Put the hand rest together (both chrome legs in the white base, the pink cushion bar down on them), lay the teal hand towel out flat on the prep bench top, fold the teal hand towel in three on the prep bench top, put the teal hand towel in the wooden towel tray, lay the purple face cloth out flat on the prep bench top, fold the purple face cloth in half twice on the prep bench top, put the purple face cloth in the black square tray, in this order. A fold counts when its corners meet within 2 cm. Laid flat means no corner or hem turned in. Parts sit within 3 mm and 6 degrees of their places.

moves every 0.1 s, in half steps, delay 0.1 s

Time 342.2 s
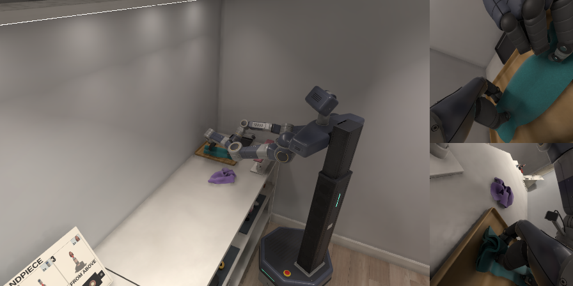C530 R536786699467594512457496410011t513530624i524557625m506555626r490542557l478541552e632733692 L500786716473594521454507412013t516474625i524445626m507447627r490458557l478459551e539731619

R497504484503502497500t502489500i500516500m500519499r500498508l501499504 L496506487510504496500t499507499i500481499m500479498l500501505
R495502486504502499500t502490501i500513500l500499502 L496502487509502495500t499509500i499485499m500485499r500500502l500501503
R499502490t502492500i500509500m500504500r500500502l500500502 L498502489506502497500t500508501i500490499m500494500r500500502l500500502
R502502493r500500501 L500502492504502499500t500507501i500496500r500500502
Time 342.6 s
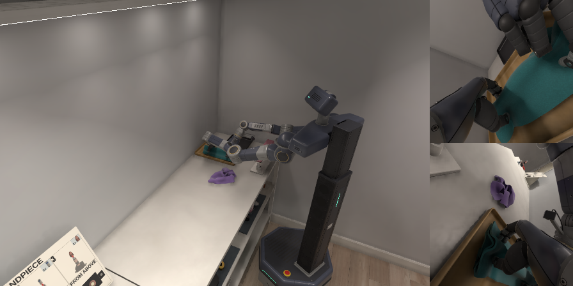C530 R534787697468594515456499410040t515520624i523575625m506575625r490540565l478540557e632734691 L499786715476593528452514413039t515478623i523424625m506424625r490459563l478460557e539734615

L502502493t500506501i500502500m500502500r500500502l500500502
Rt501500500i500503500l501499502 Lt501501501i500499501m500501500r500500502
Rt501507500i500498500m500498499r500500499l501499500 Lt501494500i500501500m500502499r500500501
Rt501512499i500495500m500496499r500500497l500500498 Lt502489499i500503500m500504499r500500497l501500498
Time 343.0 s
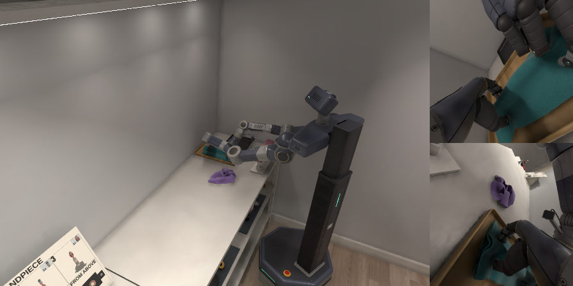C530 R534787697468594515456499410044t515518624i523578625m506575625r490540566l479539559e632734691 L499786714476593529451515414041t514480624i523422625m506425625r490460565l478461559e538735614

Rt501512499i500494500m500495499l501500497 Lt502489498m500504499r500500497
Rt501509499r500500497 Li500504500r500500497l501499497
Rt501504500i500497500r500500497l501501498 Lt501497500m500502500r500500497l501500498
Rt501501500l500500498 Lt501500501i500501500l500500498
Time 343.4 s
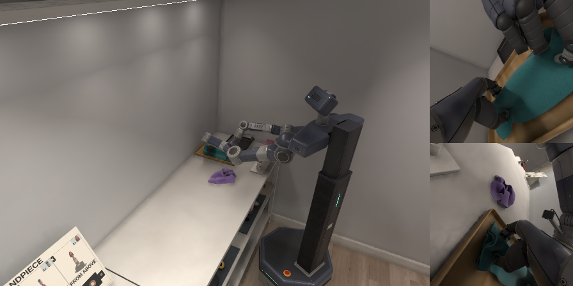C530 R534787696468594515456499410028t515529623i523573625m506570624r490540562l479539556e632734691 L499787714476593529452515414028t515470623i523426625m506429624r490459562l479460556e538735614

Rr500500498l500500498 Lt501501501l500500498
Rt500496501i500501500m500502501l501500500 Lt500505501i500498500m500497501l500500499
R506502503t500487501i501509500m500510501r500500502l500500502 L503500500497500500500t500515501i500491500m500489501r500500502l500500502
R510502508t500479501i501514500m500517501r500501504l500499503 L506502503494498503500t500523501i500487500m500483501
R512502511t501479500i501514500m500515500r500500503 L505502506493496504500t501523500i500488500m500485500
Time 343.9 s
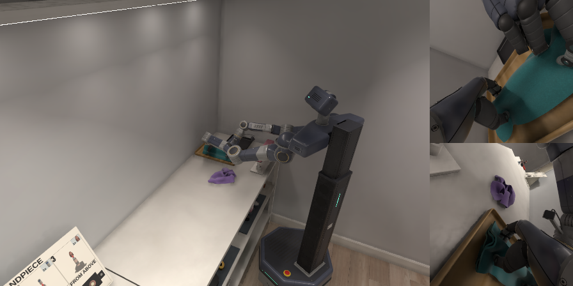C530 R534787697468594515456499410039t514523624i523577625m506576625r490540562l479540556e632734691 L499787714476593528452514414040t514477624i523420625m506423625r490460561l479460556e538735615

R511502509t501482500i500511500m500509500r500500502l500499502 L504504504494498503500t502520500r500500502l500500502
R508502506497498500500t501488499i500508500r500500502l500500502 L503504500496498501500t503516499r500500502
Rt501492499 Lt503513499r500500502l500500502
R501500499500500500500 Lr500500502
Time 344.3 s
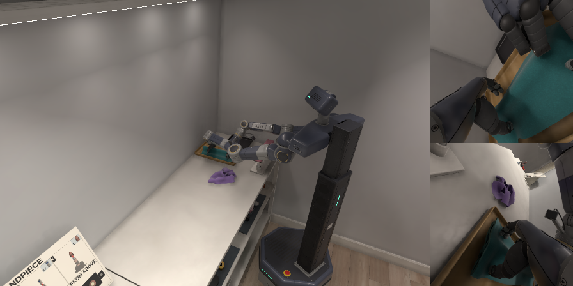C530 R536787699468594513456498410072t515502624i523590625m506588625r490540565l479539559e632734692 L500787715474594524453509412070t513496624i524411625m506411625r490460564l478460558e539733617

Rt501503501i501500500m500499500 Lr500500502
Rt500510501i500496500m500497499r500500499l500501499 Lt504504500l500501501
Rt500515501i500493500m500494499r500500497l501500497 Lt504503500
R504496499t500513500l501501497 L502500496t504501501
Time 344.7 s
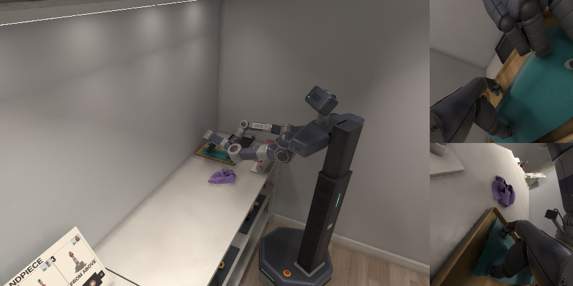C530 R536787699468594514456498410067t515505624i523590625m506586625r490540565l479539559e632734692 L500787715474594524453509412075t514501624i524411625m506411625r490460566l478461559e539733617

R504492499i500494500m500496500r500500497 L502494496t504500501
R504482499i500495500m500497500r500500497l500500498e502488509 L503484497
R504472499i500495500m500497501l500500498 L504474499t503499500
R508466506m500497501r500501498 L503466500t502498500
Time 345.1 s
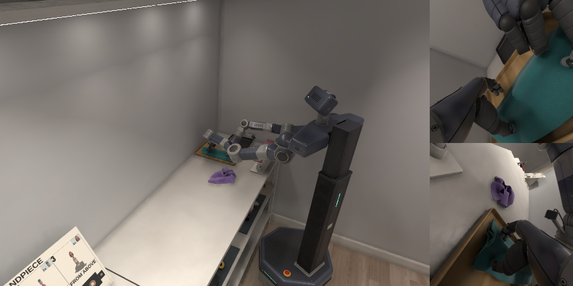C530 R536785699469594514456499410051t515516624i523582625m506581624r490540561l479540555e633733693 L500785715474594524453509412074t517500624i524411625m506411625r490460566l478461560e538732616

R512466511t500491500i501505500m500507501r500500502l500500502 L503464503499500501500t499497500
R517472519t500489500i501508500m500509500 L503468503t498497500
R521480527499500501500t500491500 L503472503497498503500t497497500
R523484528i500503500r500500502l500500502 L503476503497498503500e498478510
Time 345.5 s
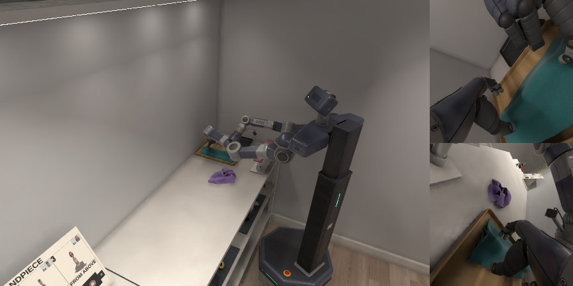C530 R538779703468594514456498410064t515507624i524587625m506587625r490540563l479539556e635731696 L500778716473594523453508412071t516497624i524411625m506411625r490460566l478461560e537729616

R522486531499498501500r500500502 L505478506497498503500
R521488529r500500502l500500502 L504480504497498503500
R520490525r500500502 L504482504496500501500
R515492516l500500501 L503486503
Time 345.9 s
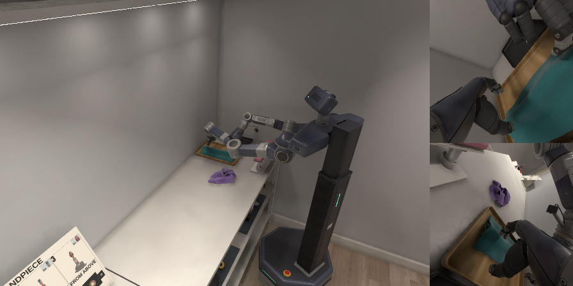C530 R542776709467594512457497410068t515505624i524588625m506588625r490540565l479539558e637730699 L500774717471594520454505411070t515496624i524411625m506411625r490460566l478461560e537725617

R511494509
R506496503499500501500 L501496499
R504498499
R504500499500500500500
